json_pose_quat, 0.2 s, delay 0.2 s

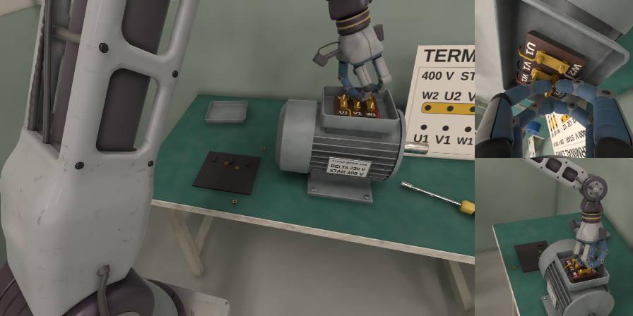R 842 -345 231, -5 -37 -93, 90 39 -20, 5, tips 19 -10 131, 18 10 131, -18 5 130, -18 -7 130. Base. Camera 275 -214 535, 70 24 -68, 25 -96 -7
{"arm": {"position": [0.842, -0.345, 0.231], "rotation": [0.081, 0.524, 0.830, -0.172], "gripper": 0.005, "thumb": [0.019, -0.010, 0.131], "index": [0.018, 0.010, 0.131], "middle": [-0.018, 0.005, 0.130], "ring": [-0.018, -0.007, 0.130]}, "base": [0.000, 0.000, 0.000]}

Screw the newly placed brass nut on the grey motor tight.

{"arm": {"position": [0.837, -0.347, 0.230], "rotation": [0.054, 0.642, 0.743, -0.181], "gripper": 0.000, "thumb": [0.019, -0.007, 0.129], "index": [0.018, 0.004, 0.127], "middle": [-0.018, 0.001, 0.127], "ring": [-0.018, -0.003, 0.127]}}
